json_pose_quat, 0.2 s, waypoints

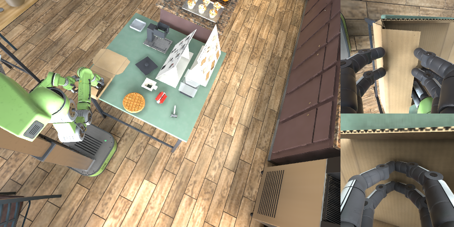R 469 -2 774, 30 2 -95, -95 0 -30, 0, tips 18 -7 146, 18 2 144, -18 0 143, -18 -8 146. L 355 99 832, 42 1 -91, 91 1 42, 42, tips 18 32 147, 18 -26 144, -18 -26 144, -18 33 147. Base. Camera -22 -723 2064, 38 7 -92, 43 -89 11
{"right": {"position": [0.469, -0.002, 0.774], "rotation": [0.112, -0.701, 0.697, -0.101], "gripper": 0.000, "thumb": [0.018, -0.007, 0.146], "index": [0.018, 0.002, 0.144], "middle": [-0.018, 0.000, 0.143], "ring": [-0.018, -0.008, 0.146]}, "left": {"position": [0.355, 0.099, 0.832], "rotation": [0.150, 0.685, 0.696, 0.152], "gripper": 0.042, "thumb": [0.018, 0.032, 0.147], "index": [0.018, -0.026, 0.144], "middle": [-0.018, -0.026, 0.144], "ring": [-0.018, 0.033, 0.147]}, "base": [0.000, 0.000, 0.000]}

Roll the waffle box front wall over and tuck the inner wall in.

{"right": {"position": [0.468, -0.004, 0.759], "rotation": [0.101, -0.703, 0.698, -0.095], "thumb": [0.018, 0.020, 0.130], "index": [0.018, -0.028, 0.123], "middle": [-0.018, -0.028, 0.123], "ring": [-0.018, 0.030, 0.121]}, "left": {"position": [0.355, 0.099, 0.827], "rotation": [0.149, 0.686, 0.696, 0.155], "gripper": 0.027, "thumb": [0.018, 0.012, 0.141], "index": [0.018, -0.005, 0.138], "middle": [-0.018, -0.004, 0.137], "ring": [-0.018, 0.004, 0.138]}}
